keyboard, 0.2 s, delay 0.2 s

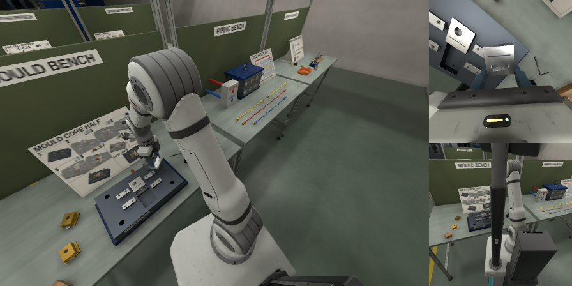R -299 578 427, -2 100 -3, 4 3 100, 58. Base. Head -29 47. Camera 714, 0 73 68, 100 0 0

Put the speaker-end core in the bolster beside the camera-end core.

> a2 s31 e8 x10
